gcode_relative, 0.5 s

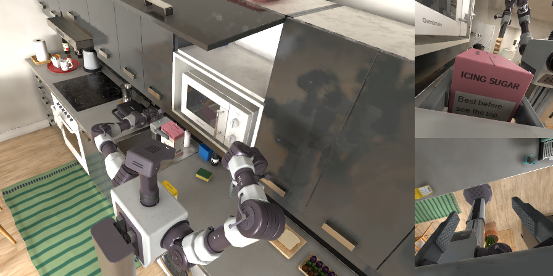R 327 -208 580, 0 0 -100, 0 -100 0, 104. L 435 375 489, 4 -100 6, -100 -4 -4, 70. Camera -297 -600 1459, 55 55 -63, 75 -66 9

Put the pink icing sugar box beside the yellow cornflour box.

T1 G91 G1 X0.8 Y0.2 Z-0.2
T2 G91 G1 X35.4 Y8.6 Z-107.4 A-4.0 B1.6 C-2.3 S55.8
